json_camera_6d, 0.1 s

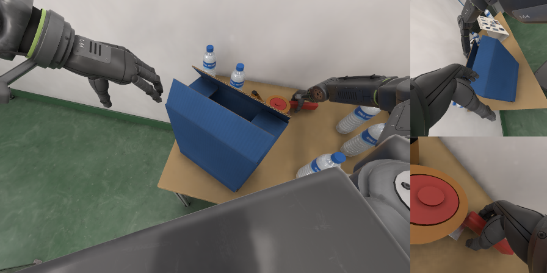R 427 -144 783, -1 57 82, 10 -81 57, 50, tips 13 8 105, 18 71 105, 3 71 105, -10 71 102, -23 73 92. L -136 -70 309, -3 36 93, -98 17 -10, 80, tips 12 7 104, 18 -86 105, 4 -86 105, -10 -86 102, -24 -85 87. Base. Head -17 60. Camera 630, 0 -50 -87
{"right": {"position": [0.427, -0.144, 0.783], "rotation": [-0.995, -0.090, 0.050, 0.103, -0.813, 0.573], "gripper": 0.050, "thumb": [0.013, 0.008, 0.105], "index": [0.018, 0.071, 0.105], "middle": [0.003, 0.071, 0.105], "ring": [-0.010, 0.071, 0.102], "little": [-0.023, 0.073, 0.092]}, "left": {"position": [-0.136, -0.070, 0.309], "rotation": [0.189, 0.919, -0.346, -0.981, 0.165, -0.098], "gripper": 0.080, "thumb": [0.012, 0.007, 0.104], "index": [0.018, -0.086, 0.105], "middle": [0.004, -0.086, 0.105], "ring": [-0.010, -0.086, 0.102], "little": [-0.024, -0.085, 0.087]}, "base": [0.000, 0.000, 0.000], "head": [-0.297, 1.045]}

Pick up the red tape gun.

{"right": {"position": [0.427, -0.140, 0.792], "rotation": [-0.995, -0.090, 0.052, 0.104, -0.815, 0.570], "gripper": 0.050, "thumb": [0.013, 0.008, 0.105], "index": [0.018, 0.071, 0.105], "middle": [0.003, 0.071, 0.105], "ring": [-0.010, 0.071, 0.102], "little": [-0.023, 0.073, 0.092]}, "left": {"position": [-0.136, -0.070, 0.309], "rotation": [0.190, 0.919, -0.346, -0.981, 0.166, -0.097], "gripper": 0.080, "thumb": [0.012, 0.007, 0.104], "index": [0.018, -0.086, 0.105], "middle": [0.004, -0.086, 0.105], "ring": [-0.010, -0.086, 0.102], "little": [-0.024, -0.085, 0.087]}, "base": [0.000, 0.000, 0.000], "head": [-0.295, 1.045]}
